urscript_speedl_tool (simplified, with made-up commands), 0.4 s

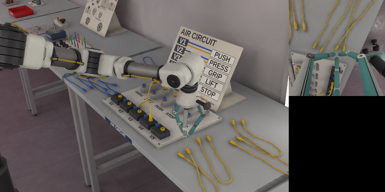R 99 816 1188, -3 99 14, -97 0 -25, 11, tips 0 -12 198, 10 6 198, -10 6 198. Base. Camera 902, -3 48 88, 100 7 0

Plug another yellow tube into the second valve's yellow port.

speedl(in_tool([0.014, -0.001, 0.115, 0.02, 0.00, 0.04]), a=5)
rq_move(232)
set_thumb([0.000, -0.022, 0.009])
set_index([0.029, 0.018, 0.013])
set_middle([-0.029, 0.019, 0.013])
set_base([0.000, 0.000, 0.000])
